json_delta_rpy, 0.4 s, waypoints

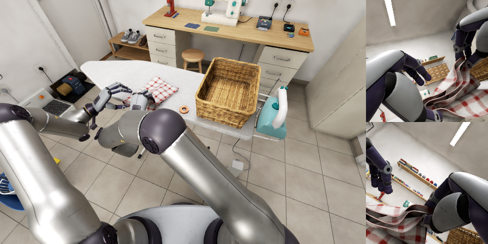R 551 167 954, 85 -18 -50, 49 -9 87, 0, tips 16 43 138, 23 57 139, 5 59 139, -12 53 134. L 586 269 923, 46 -77 -44, -38 28 -88, 62, tips 16 -12 137, 26 -91 138, 5 -91 138, -15 -91 133. Camera 44 0 1436, 61 0 -79, -1 -100 0

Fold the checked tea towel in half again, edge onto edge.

{"right": {"position": {"x": -1.1, "y": -5.1, "z": -5.5}, "rotation": {"roll": 0.0, "pitch": 0.0, "yaw": -0.3}, "thumb": {"thumb_x": 6.1, "thumb_y": 44.1, "thumb_z": -23.8}, "index": {"index_x": -2.0, "index_y": -27.5, "index_z": -14.1}, "middle": {"middle_x": 0.0, "middle_y": -15.8, "middle_z": -9.0}, "ring": {"ring_x": 0.5, "ring_y": 0.0, "ring_z": 0.0}}, "left": {"position": {"x": -1.8, "y": 1.0, "z": -5.9}, "thumb": {"thumb_x": 0.1, "thumb_y": 0.5, "thumb_z": 0.1}, "index": {"index_x": 0.1, "index_y": -0.4, "index_z": 0.0}, "middle": {"middle_x": 0.0, "middle_y": 0.1, "middle_z": 0.4}, "ring": {"ring_x": -0.2, "ring_y": 0.0, "ring_z": 0.0}}}
